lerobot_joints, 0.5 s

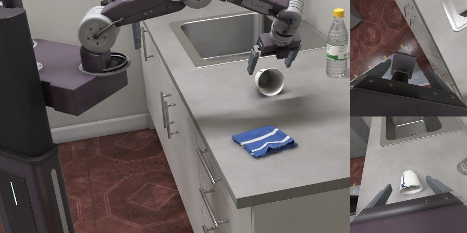R joints 60 64 51 33 80 -119, 418 -521 92, 38 43 -82, 75 -66 0, 110. L joints -36 24 110 0 47 36, 343 -24 128, 0 0 -100, 0 -100 0, 110. Torso joints 733. Camera -1067 -1239 787, 72 53 -46, 55 -83 -9
{"right_j1.pos": 59.8, "right_j2.pos": 64.3, "right_j3.pos": 50.7, "right_j4.pos": 33.5, "right_j5.pos": 79.6, "right_j6.pos": -119.2, "right_grip.pos": 100, "left_j1.pos": -36.4, "left_j2.pos": 23.9, "left_j3.pos": 109.5, "left_j4.pos": 0.0, "left_j5.pos": 46.7, "left_j6.pos": 36.4, "left_grip.pos": 100, "t1.pos": 733.1}

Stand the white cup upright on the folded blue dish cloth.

{"right_j1.pos": 59.0, "right_j2.pos": 65.2, "right_j3.pos": 54.2, "right_j4.pos": 34.6, "right_j5.pos": 74.9, "right_j6.pos": -120.0, "right_grip.pos": 100, "left_j1.pos": -36.4, "left_j2.pos": 23.9, "left_j3.pos": 109.5, "left_j4.pos": 0.1, "left_j5.pos": 46.7, "left_j6.pos": 36.4, "left_grip.pos": 100, "t1.pos": 733.1}
